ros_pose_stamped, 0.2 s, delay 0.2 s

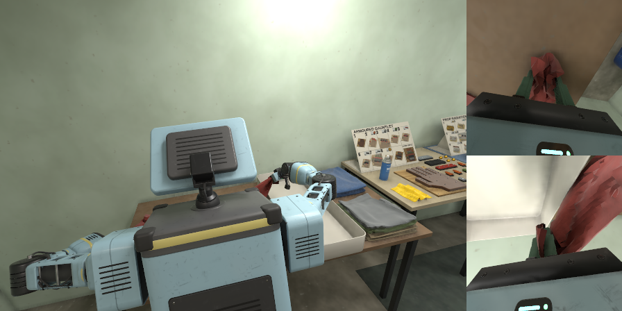R 715 -420 166, 67 25 -70, -35 94 0, 3. L 365 410 14, 0 0 -100, 0 100 0, 39. Base. Camera -474 -6 906, 91 -13 -40, -19 -98 -9
right_pose: {position: {x: 0.7151, y: -0.4196, z: 0.1664}, orientation: {x: -0.161, y: 0.907, z: 0.068, w: 0.383}}
right_gripper: {position: 0.0030}
left_pose: {position: {x: 0.3654, y: 0.4104, z: 0.0135}, orientation: {x: 0.000, y: 1.000, z: 0.001, w: 0.000}}
left_gripper: {position: 0.0389}
base: {forward: 0.0000, left: 0.0000, turn_left: 0.000}

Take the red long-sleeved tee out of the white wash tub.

right_pose: {position: {x: 0.7152, y: -0.4201, z: 0.1667}, orientation: {x: -0.161, y: 0.907, z: 0.069, w: 0.383}}
right_gripper: {position: 0.0026}
left_pose: {position: {x: 0.3653, y: 0.4103, z: 0.0135}, orientation: {x: 0.000, y: 1.000, z: 0.001, w: 0.001}}
left_gripper: {position: 0.0259}
base: {forward: 0.0001, left: 0.0000, turn_left: 0.000}
